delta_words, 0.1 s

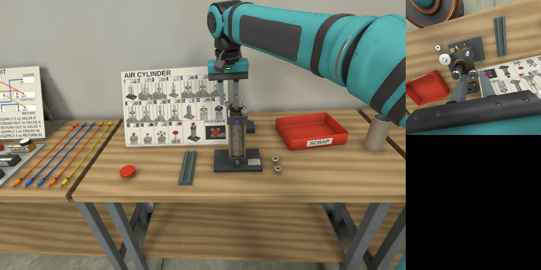R 51 313 649, -1 100 0, -100 -1 8, 28. Base. Camera 539, -5 56 83, 100 9 0

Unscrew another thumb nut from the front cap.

R right 0 ccw 9 close 2 B500500500
